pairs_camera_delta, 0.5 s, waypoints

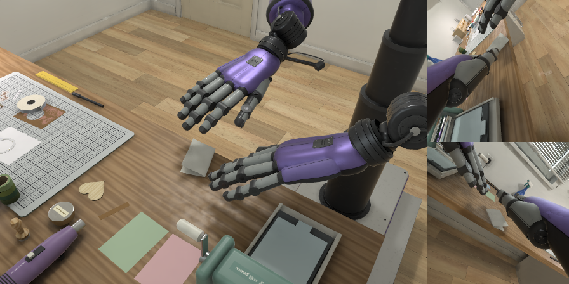R 56 -38 1053, -30 85 44, -64 17 -75, 51, tips 98 182 130, 47 251 169, 7 268 179, -30 253 170, -70 215 149. L 177 152 840, -13 83 55, 94 28 -20, 51, tips 97 -182 130, 47 -250 171, 8 -268 179, -31 -254 170, -69 -212 153. Camera 1438, 1 -74 -67

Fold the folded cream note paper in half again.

R: position x=-18 y=+1 z=-4 rotation rx=-9.0 ry=-6.3 rz=+0.9 grip=-1 thumb thumb_x=-1 thumb_y=+0 thumb_z=+0 index index_x=+0 index_y=+0 index_z=+0 middle middle_x=+0 middle_y=-1 middle_z=+1 ring ring_x=+0 ring_y=-1 ring_z=+1 little little_x=+0 little_y=+0 little_z=+0 | L: position x=-1 y=-2 z=+3 rotation rx=+0.0 ry=-0.5 rz=-0.6 grip=+1 thumb thumb_x=+0 thumb_y=+0 thumb_z=+0 index index_x=+1 index_y=-3 index_z=-4 middle middle_x=+0 middle_y=+1 middle_z=+1 ring ring_x=+0 ring_y=+0 ring_z=+0 little little_x=-1 little_y=-3 little_z=-4
